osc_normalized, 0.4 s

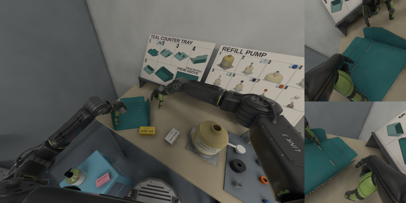R 575 56 856, -19 22 -96, 76 65 0, 52, tips 15 1 125, 15 93 125, 7 43 74, -10 40 66, -21 39 59. L 452 249 842, 1 0 -100, -100 9 -1, 72, tips 15 12 123, 15 -106 124, 6 -44 75, -10 -40 67, -22 -39 60. Base. Head 8 45. Camera 103 13 1342, 70 10 -71, 14 -99 0

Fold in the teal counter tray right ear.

[0.000, 0.000, 0.000, 0.000, 0.000, 0.000, -0.08, 0.000, 0.000, 0.000, 0.000, 0.000, 0.000, 0.000, 0.000, 0.000, 0.000, 0.000, 0.000, 0.000, 0.000, 0.000, -0.007, -0.001, -0.015, -0.006, 0.007, 0.054, -0.50, 0.000, 0.000, 0.000, 0.000, 0.000, 0.000, 0.000, 0.000, 0.000, 0.000, 0.000, 0.000, 0.000, 0.000, 0.000, 0.000, 0.000, 0.000, 0.000, 0.000]
